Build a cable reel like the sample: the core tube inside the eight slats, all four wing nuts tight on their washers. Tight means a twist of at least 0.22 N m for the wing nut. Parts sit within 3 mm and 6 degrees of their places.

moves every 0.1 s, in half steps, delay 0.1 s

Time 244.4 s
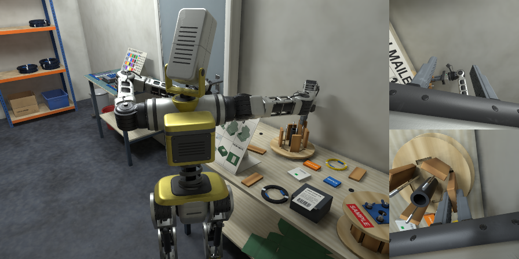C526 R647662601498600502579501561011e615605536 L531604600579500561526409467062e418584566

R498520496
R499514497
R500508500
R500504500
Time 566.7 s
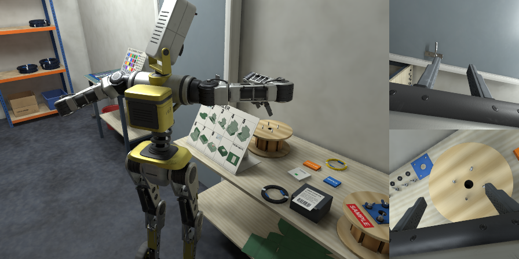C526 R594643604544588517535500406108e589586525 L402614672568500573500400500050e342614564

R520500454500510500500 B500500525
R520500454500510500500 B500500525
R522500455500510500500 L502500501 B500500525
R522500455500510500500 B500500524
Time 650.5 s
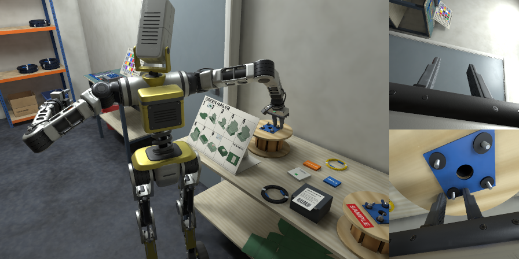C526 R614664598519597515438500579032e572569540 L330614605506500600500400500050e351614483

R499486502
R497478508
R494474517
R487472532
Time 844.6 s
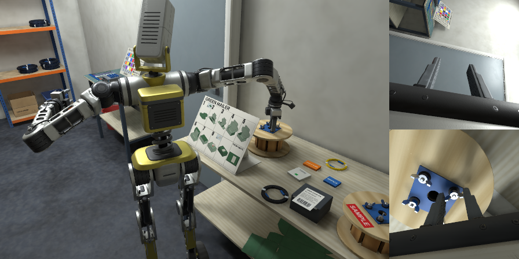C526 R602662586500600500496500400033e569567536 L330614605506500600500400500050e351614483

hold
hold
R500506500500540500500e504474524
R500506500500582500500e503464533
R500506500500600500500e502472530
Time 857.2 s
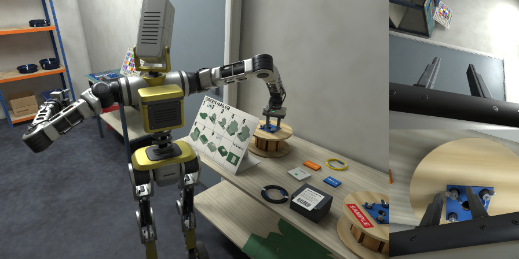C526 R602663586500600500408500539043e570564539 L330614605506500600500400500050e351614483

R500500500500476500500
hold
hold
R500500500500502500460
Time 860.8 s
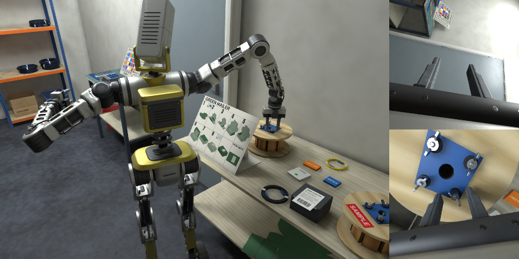C526 R602663587500600500599500488043e569548564 L330614605506500600500400500050e351614483

R502500501500416500500
R500500500500398500500
R500500500500394500500
R500500500500394500500
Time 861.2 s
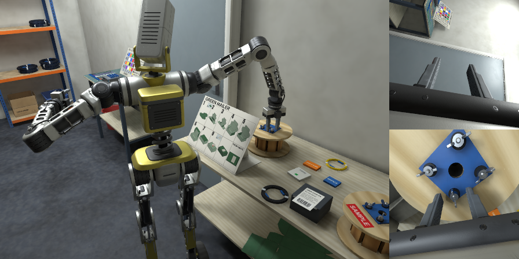C526 R602663587500600500593500538043e569550558 L330614605506500600500400500050e351614483

R500502500500394500500
R500502500500394500500
R500500500500394500500
R500500500498394499500
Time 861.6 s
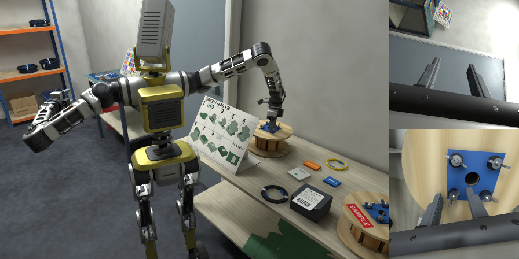C526 R602663587500600501538500592043e570555549 L330614605506500600500400500050e351614483

R500500500500396500500
R500500500500396500500
R501500498500394500500
R500500500500394500500
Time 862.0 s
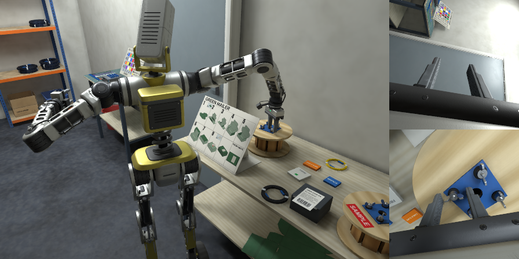C526 R602663586500600500463500593043e570560543 L330614605506500600500400500050e351614483

R500498500500394500500
R500498500498394499500
R500500500498402499500
R500500500500438500500
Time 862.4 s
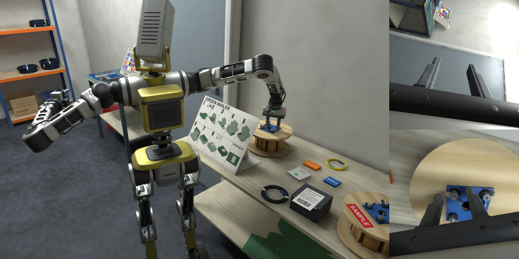C526 R602663586500600500408500539043e570564538 L330614605506500600500400500050e351614483

R500500500500476500500
R500500500
hold
hold
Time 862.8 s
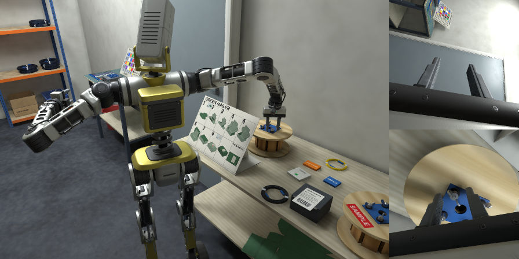C526 R602663586500600500401500511043e570566538 L330614605506500600500400500050e351614483

R500500500500500500460
R500500500500500500460
R500500500500500500460
R500500500500502500487
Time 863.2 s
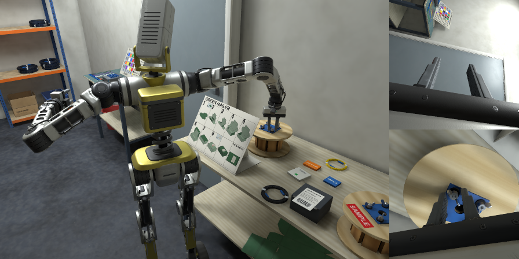C526 R602663586500600500401500511013e570566538 L330614605506500600500400500050e351614483

R500500500500508500500
R500500500500544500500
R500500500500582500500
R500500500500602500500
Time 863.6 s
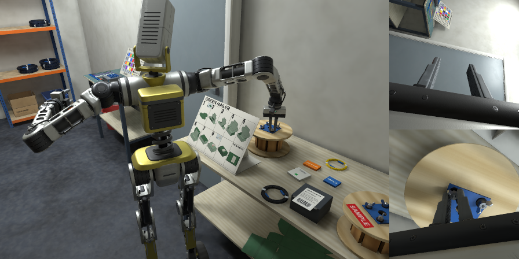C526 R602663586500600499403500525013e570565538 L330614605506500600500400500050e351614483

R500500500500606500500
R500500500500606500500
R500500500500606500500
R500500500500606500500
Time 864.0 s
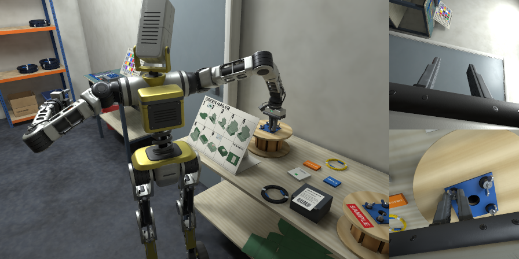C526 R602663586500600500447500585013e570561542 L330614605506500600500400500050e351614483

R499500502500606500500
R499500502500606500500
R499500502500606500500
R499500502500606500500
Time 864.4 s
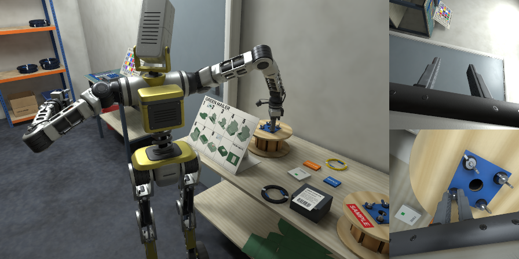C526 R602663586500600500523500597013e570556548 L330614605506500600500400500050e351614483

R499500502500606500500
R499500502500606500500
R499500502500606500500
R499500502500606500500
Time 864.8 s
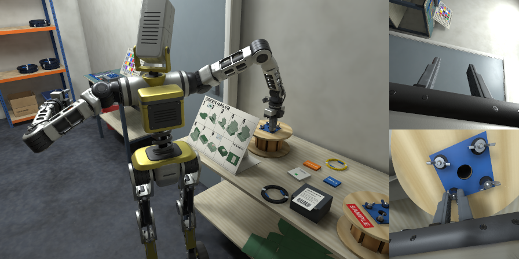C526 R602663586500600500585500553013e570551555 L330614605506500600500400500050e351614483

R499500502500598500500
R499500502500562500500
R499500502500524500500
hold
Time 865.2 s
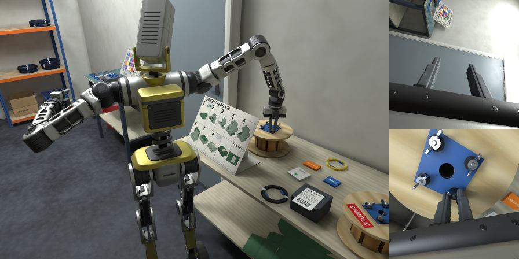C526 R602663586500600500599500490013e569548562 L330614605506500600500400500050e351614483

hold
R499500502500498500530
hold
R500500500
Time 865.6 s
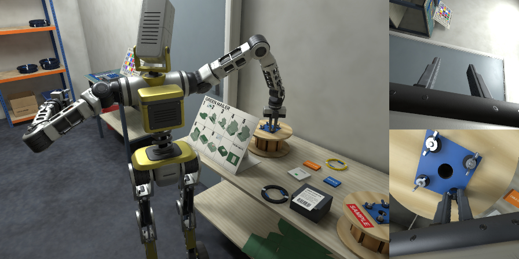C526 R602663587500600500599500487024e569548563 L330614605506500600500400500050e351614483

hold
R501500498500492500500
R500500500500456500500
R500500500500416500500
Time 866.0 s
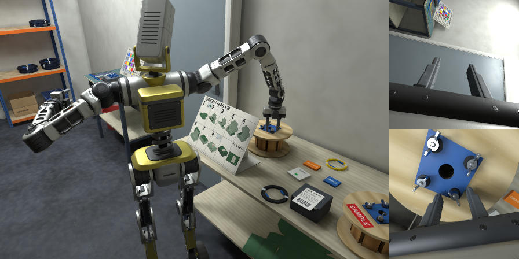C526 R602663587500600500599500490043e569548562 L330614605506500600500400500050e351614483

R500500500500398500500
R501500498500394500500
R501500498500394500500
R500502500500394500500
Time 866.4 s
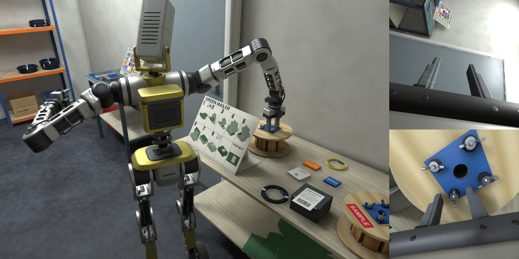C526 R602663587500600500583500555043e570552555 L330614605506500600500400500050e351614483

R500500500500394500500
R501500498500394500500
R500500500500396500500
R500500500500396500500
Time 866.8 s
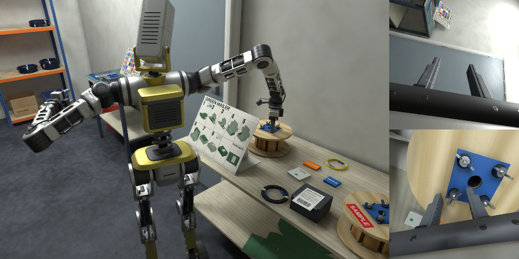C526 R602663586500600500520500598043e570557547 L330614605506500600500400500050e351614483

R500500500500394500500
R500500500500394500500
R500500500500394500500
R500500500500394500500
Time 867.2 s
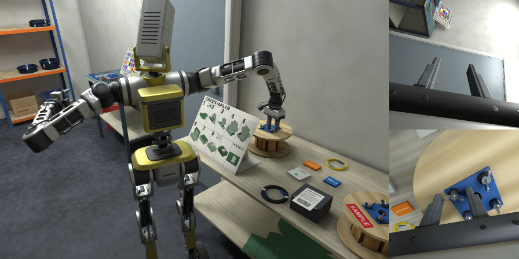C526 R602663586500600500445500584043e570562541 L330614605506500600500400500050e351614483

R500500500500394500500
R501498503500402500500
R500498500500438500500
R500500500500476500500
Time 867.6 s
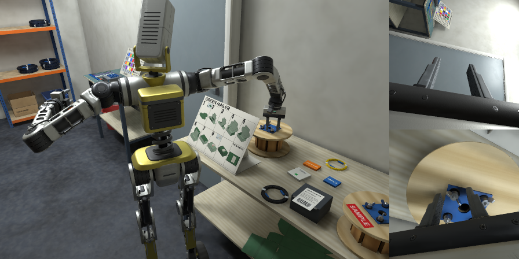C526 R602663586500600500402500522043e570566538 L330614605506500600500400500050e351614483

hold
hold
R500500500500502500460
R500500500500500500460
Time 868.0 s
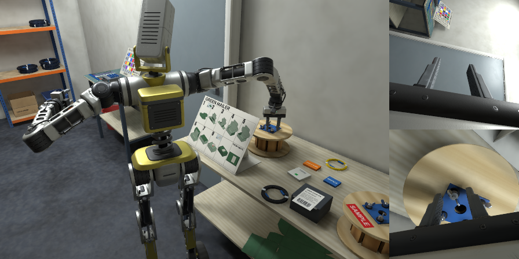C526 R602663586500600500401500512043e570566537 L330614605506500600500400500050e351614483

R500500500500500500464
hold
R500500500500508500500
R500500500500544500500
